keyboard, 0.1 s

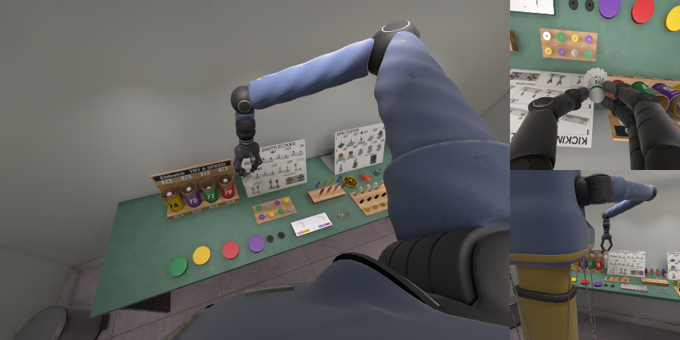R -35 630 555, 1 100 0, -95 1 -31, 20, tips 0 -21 177, 15 21 178, -15 21 178. Base. Camera 934, 0 75 66, 100 0 0

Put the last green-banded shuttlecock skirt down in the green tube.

> a23 r1 w2 x4
